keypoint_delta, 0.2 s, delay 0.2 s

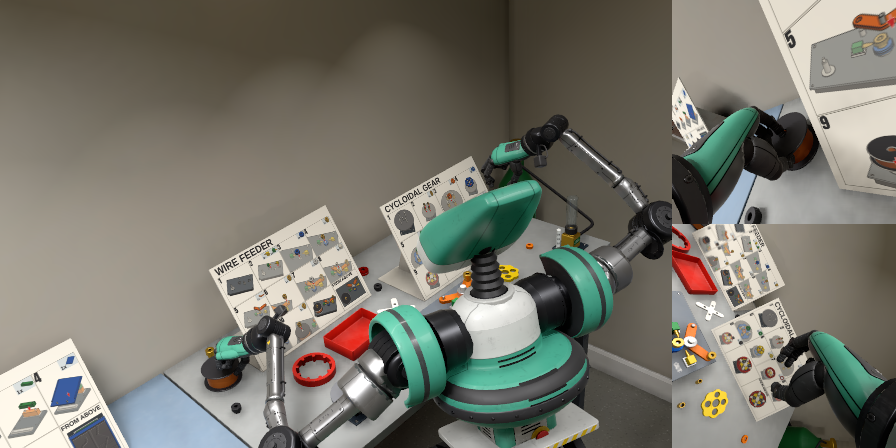R 344 833 1671, -6 95 32, -94 -16 30, 32, tips 15 23 124, 24 70 125, 6 70 125, -10 40 66, -22 39 60. L -409 1128 1367, -27 96 9, 91 29 -30, 12, tips 15 -31 123, 17 -72 125, 6 -43 64, -10 -41 57, -21 -41 52. Base. Camera 1169, -6 48 88, 99 12 0

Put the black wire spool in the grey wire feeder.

R501500500503501498495499501t500499500m500500500r500500499l500499500 L500482499489497504511504497t505463482i505538484m500499499r500500500l500500500 B500500500
